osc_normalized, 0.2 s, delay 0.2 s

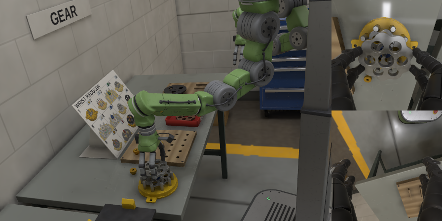R 377 -371 144, 0 0 -100, 0 100 0, 126, tips 18 -74 147, 18 74 147, -18 74 147, -18 -74 147. L 324 613 72, 0 0 -100, -31 95 0, 87, tips 19 53 147, 18 -50 147, -18 -50 147, -18 53 147. Base. Camera -319 1331 761, 55 -71 -44, -82 -55 -14

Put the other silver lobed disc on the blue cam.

[0.000, 0.000, 0.000, 0.000, 0.000, 0.000, -1.00, 0.000, 0.000, 0.000, 0.000, 0.000, 0.000, 0.000, 0.000, 0.000, 0.000, 0.000, 0.000, 0.004, -0.002, -0.063, 0.000, 0.000, 0.000, -0.15, 0.000, 0.000, 0.000, 0.000, 0.000, 0.000, 0.000, 0.000, 0.000, 0.000, 0.000, 0.000, 0.000, 0.000, 0.000]
